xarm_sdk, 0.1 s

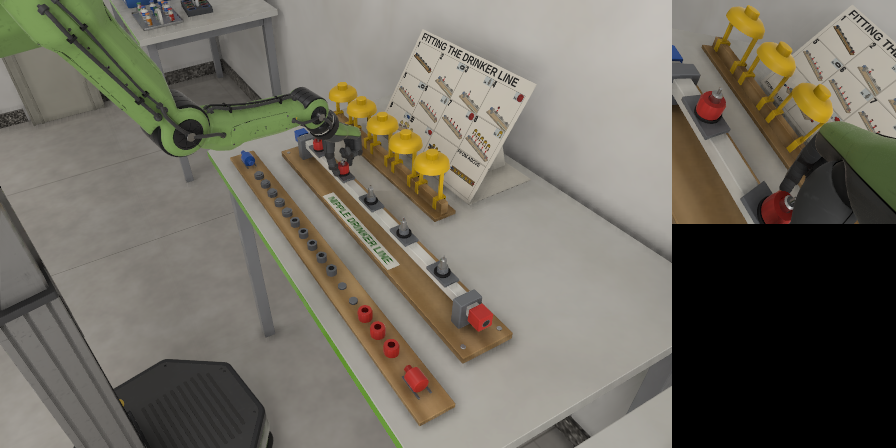R 589 -93 98, 1 -6 -100, 97 23 0, 20, tips 15 22 124, 15 71 125, 6 43 74, -10 40 66. Base. Camera -48 -939 786, 45 63 -63, 78 -62 -7
arm.set_servo_cartesian([588.8, -93.0, 97.5, -179.9, 3.5, 103.5])
arm.set_gripper_position(173)
arm.move_thumb(14.8, 22.5, 124.2)
arm.move_index(15.1, 71.1, 125.5)
arm.move_middle(6.4, 43.0, 74.3)
arm.move_ring(-9.7, 40.2, 65.7)
base.move(0.0, 0.0, 0.0)

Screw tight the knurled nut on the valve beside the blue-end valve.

arm.set_servo_cartesian([588.0, -92.0, 97.7, -179.8, 8.2, 110.5])
arm.set_gripper_position(171)
arm.move_thumb(14.9, 22.3, 124.2)
arm.move_index(15.0, 70.0, 125.4)
arm.move_middle(6.4, 43.1, 74.6)
arm.move_ring(-9.8, 40.4, 65.7)
